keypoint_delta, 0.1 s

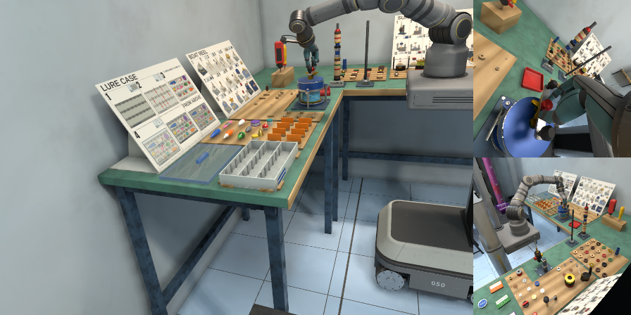R 279 272 1398, 0 100 0, 68 0 73, 15, tips 13 20 105, 13 59 106, 6 36 59. Base. Camera 1223, -5 42 91, 99 11 0

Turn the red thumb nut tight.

R500499500t500500500i500499500m500500502 B500500500
